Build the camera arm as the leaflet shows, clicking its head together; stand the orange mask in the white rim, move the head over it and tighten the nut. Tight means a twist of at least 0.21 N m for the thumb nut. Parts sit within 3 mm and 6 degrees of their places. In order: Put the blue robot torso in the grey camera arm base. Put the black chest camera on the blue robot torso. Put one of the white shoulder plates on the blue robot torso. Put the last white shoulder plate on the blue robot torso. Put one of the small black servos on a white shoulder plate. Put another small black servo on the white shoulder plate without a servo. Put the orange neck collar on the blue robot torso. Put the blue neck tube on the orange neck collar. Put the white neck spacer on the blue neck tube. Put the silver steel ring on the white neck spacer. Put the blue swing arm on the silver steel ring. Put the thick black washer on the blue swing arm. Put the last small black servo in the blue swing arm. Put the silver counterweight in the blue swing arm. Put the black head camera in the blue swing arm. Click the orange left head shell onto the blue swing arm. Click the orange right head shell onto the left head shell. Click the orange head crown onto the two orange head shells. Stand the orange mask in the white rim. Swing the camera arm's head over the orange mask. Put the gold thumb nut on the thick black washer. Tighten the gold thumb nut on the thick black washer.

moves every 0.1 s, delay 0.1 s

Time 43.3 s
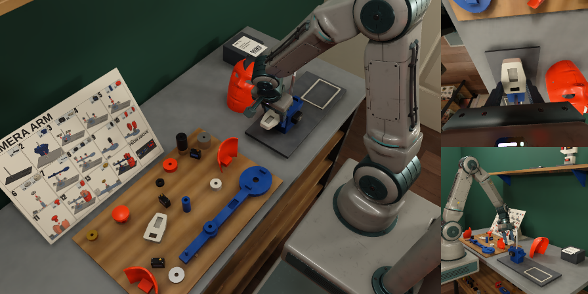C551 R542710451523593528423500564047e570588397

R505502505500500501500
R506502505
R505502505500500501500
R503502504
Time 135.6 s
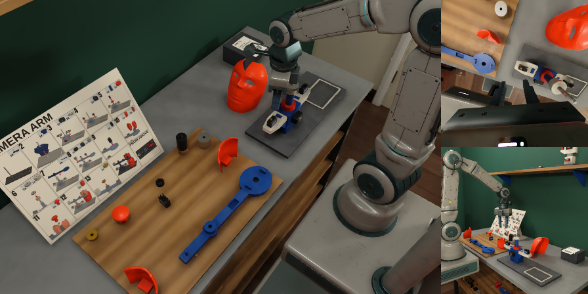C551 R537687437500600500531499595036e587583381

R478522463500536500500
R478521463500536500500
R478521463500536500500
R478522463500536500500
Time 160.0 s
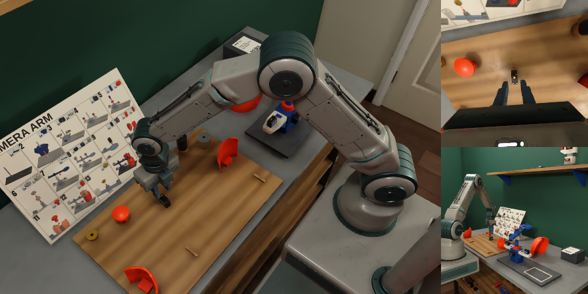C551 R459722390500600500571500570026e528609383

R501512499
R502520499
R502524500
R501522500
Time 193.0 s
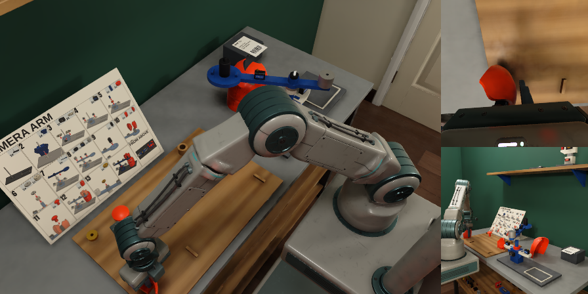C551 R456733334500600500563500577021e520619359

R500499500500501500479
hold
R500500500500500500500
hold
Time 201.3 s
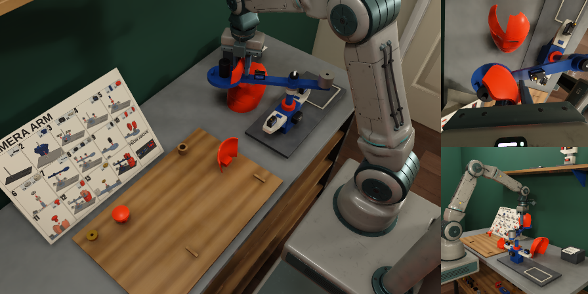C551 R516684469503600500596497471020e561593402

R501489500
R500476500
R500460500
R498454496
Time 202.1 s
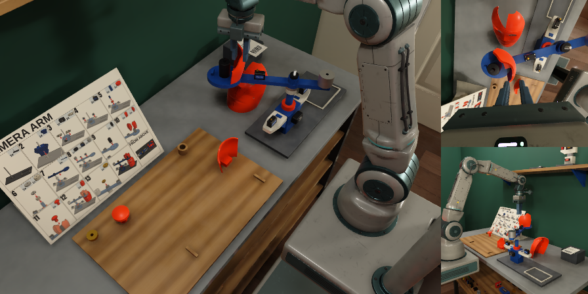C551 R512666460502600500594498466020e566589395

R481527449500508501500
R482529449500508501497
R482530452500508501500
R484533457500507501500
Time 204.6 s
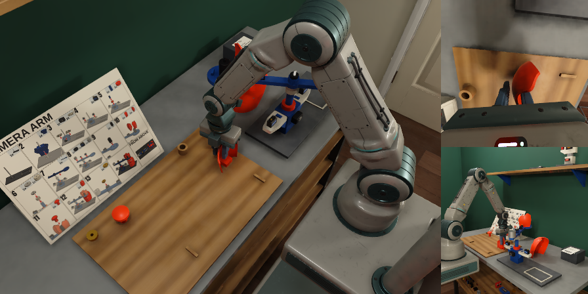C551 R499731428501600500587499451021e541601397

hold
hold
R500499500500500500479
hold
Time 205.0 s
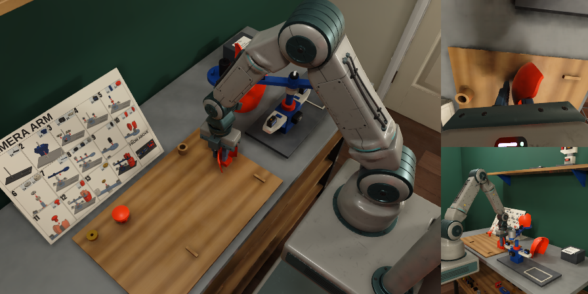C551 R499733428500600500587500451021e540603398

hold
hold
R500499500
R500493500
R500486500
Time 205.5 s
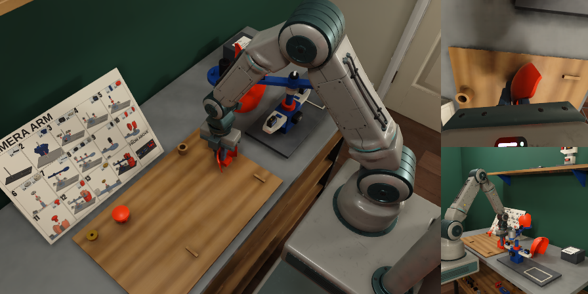C551 R499733428500600500587500451011e540602398

R500478500
R500474500
R500476500
R501482500
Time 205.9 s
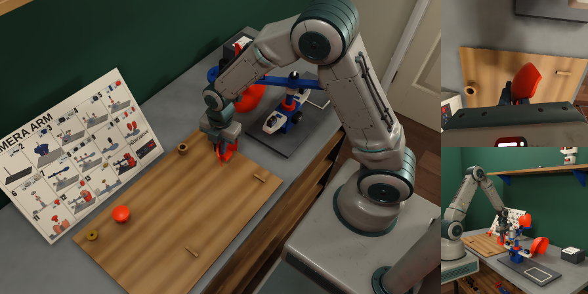C551 R499724428500600500587500451011e544599395

R500491500
hold
R500500500
hold
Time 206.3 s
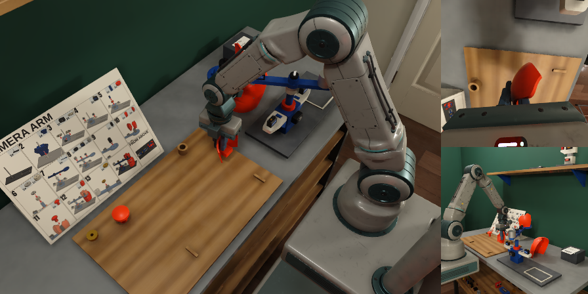C551 R499720428501600500587500451011e547597393

hold
R500490500
R500479500
R500463500
R500454500
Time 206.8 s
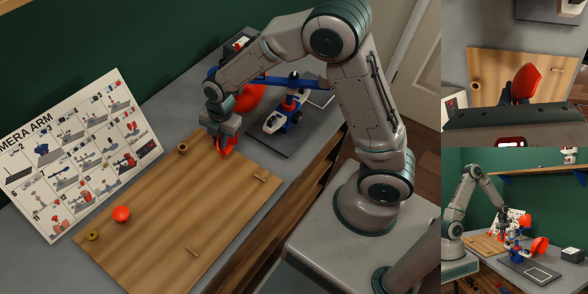C551 R499716428500600500587500451011e549595392

R499446501
R499445501500499500500
R497445507500497500500
R495447515500494500500
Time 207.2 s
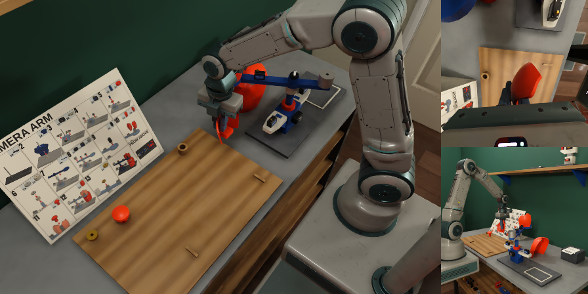C551 R499696428500600500587500451011e560589387

R490453527500490500500
R486460535500486500500
R484469543500484501500
R482474547500482501500
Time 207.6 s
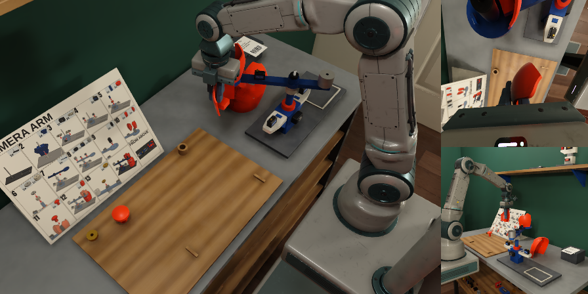C551 R496676437500600500593500463011e563589389

R482477549500481501500
R482479548500481501500
R487490545500485502500
R494503540501489502500
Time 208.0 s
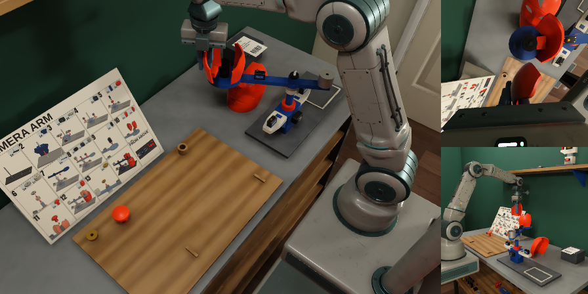C551 R489666456499600500599501488011e554594399

R501519532501493501500
R505527523
R506527515
R505520511
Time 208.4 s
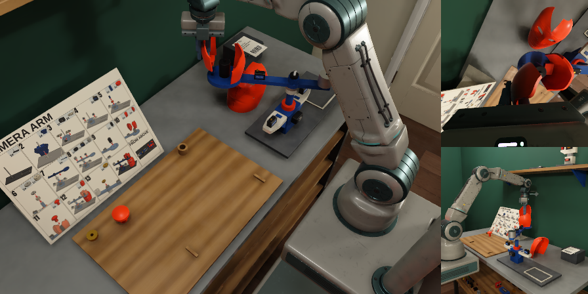C551 R488672470497600500600503499011e550600407

R503511506
hold
hold
hold
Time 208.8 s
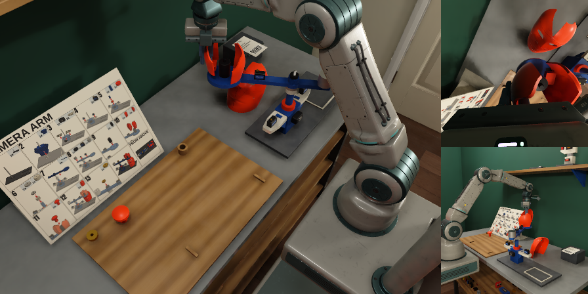C551 R490677473497600500600503499011e549601409

hold
R500502499
R500505499501500500500
R500507499
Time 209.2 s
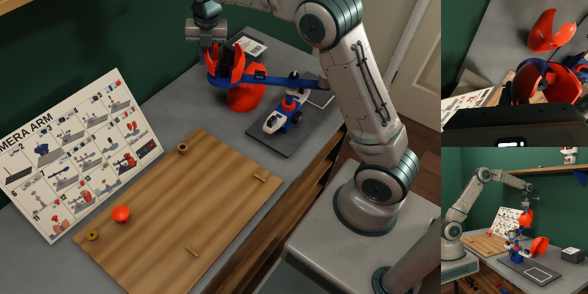C551 R490678473497600500600503499011e549601409

R500507499
R500507500
R500507500
R500507500
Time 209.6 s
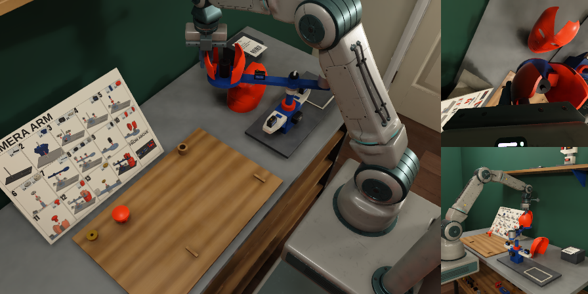C551 R490681473497600501600503499011e549601409

R500507500
R500507500500500499500
R500507500500500498500
R500506500
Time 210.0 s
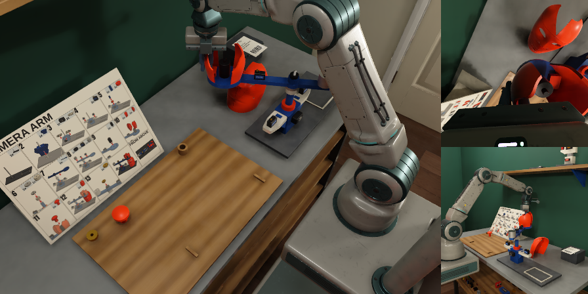C551 R490684473498600501600502499011e548602410

R500505500
hold
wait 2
R500502500500500500500
R500503500
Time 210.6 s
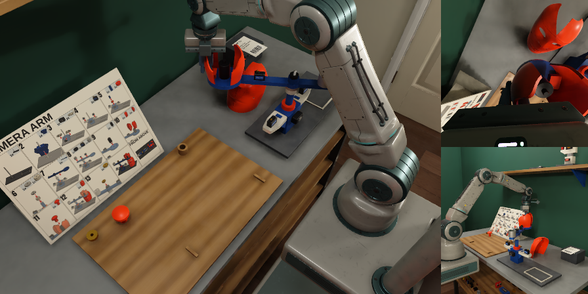C551 R490685473500600501600500499011e547603410

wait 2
R500501501
R500499500
R500497500500500501500
R500496500500500502500
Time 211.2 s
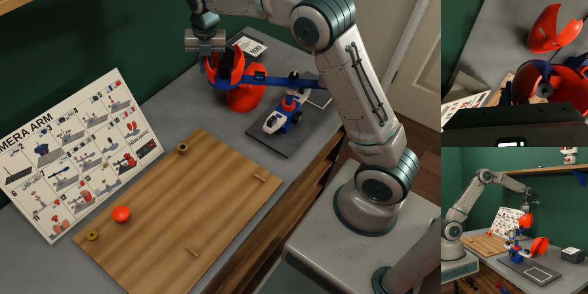C551 R490685473500600501600500499011e547603410

hold
R500498500
hold
hold
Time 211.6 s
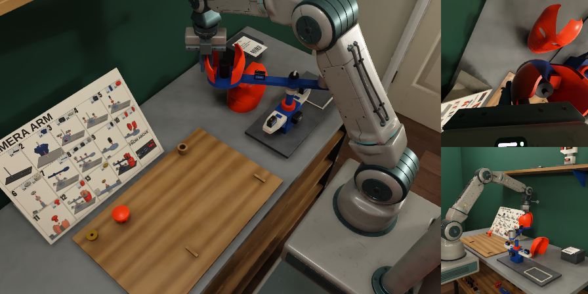C551 R490684473499600501600501499011e548602410

R500500500500500500514
R500500500500501500509
hold
R500500500500500500500
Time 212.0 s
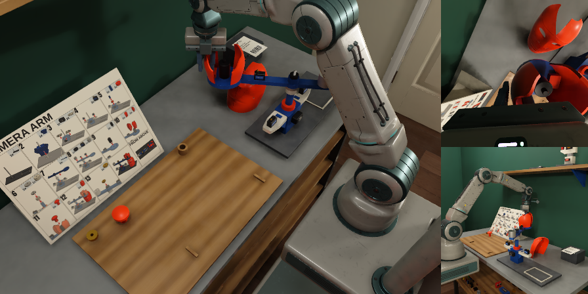C551 R490684473498600501600502498020e548602410

hold
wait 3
R500490500
R500478500
R501462496
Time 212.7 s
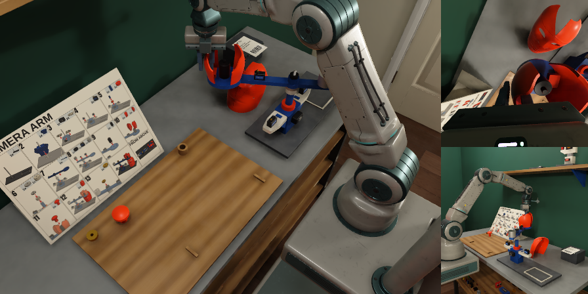C551 R489681473498600501600502499020e548602410

R502457489501500500500
R504468471502500500500
R505487453503500500500
R506500443504500500500
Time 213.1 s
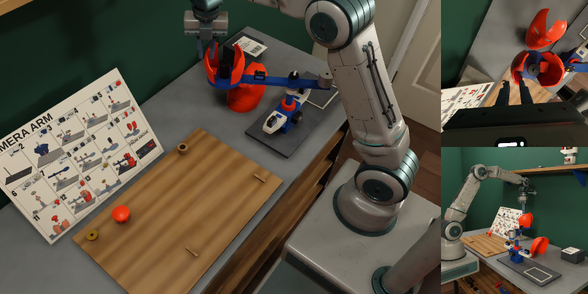C551 R491668465498600503600502498020e552597404

R507504442504500499536
R508505442504500499500
R507505442503500499500
R507505441503499500500
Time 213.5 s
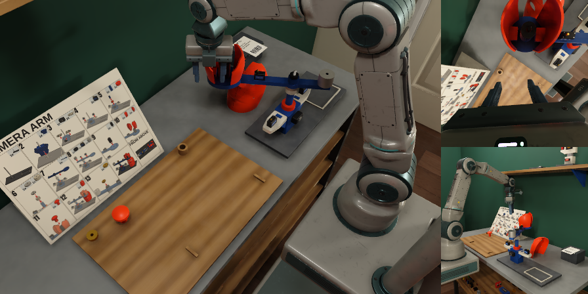C551 R493669441499600509600501499056e562589390

R507505442504499500500
R507505442504500499500
R506505442504500499500
R499506443503500499500
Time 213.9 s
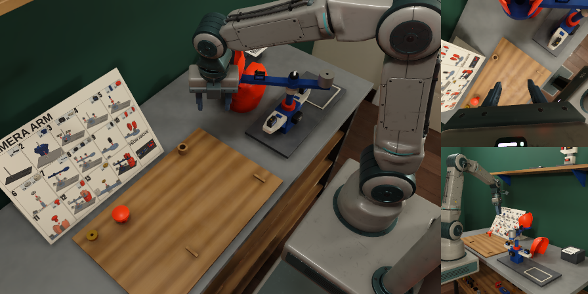C551 R496671418499599515600501499056e573585381

R491505445503500500500
R476505451503500500500
R464505458503500499500
R453505466503500499500
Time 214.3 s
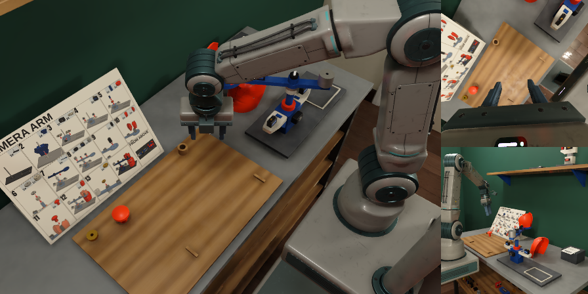C551 R490673397499598520600501499056e573585376

R449505471503500500500
R448507474503499500500
R448511476502499500500
R451519480502500500500
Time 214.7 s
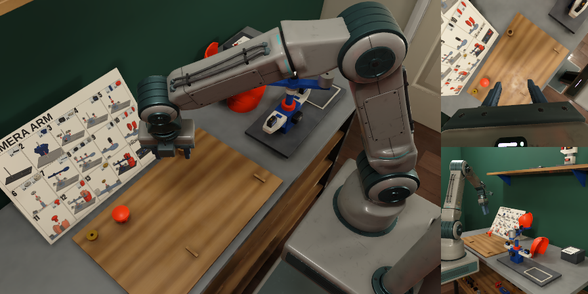C551 R469676385501597524600500500056e555591374

R455525484
R462530489501500501500
R466534493
R471538498
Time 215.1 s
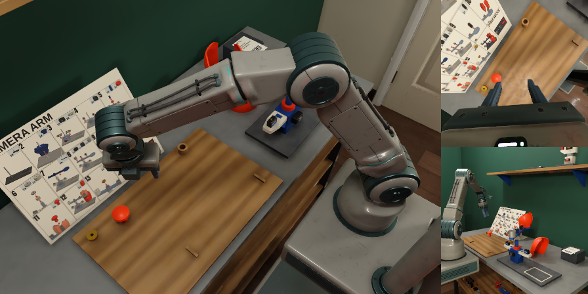C551 R451686379501597526600500499056e536602371

R473540500
R475541501e471529502
R475541500e472531502
R476541501
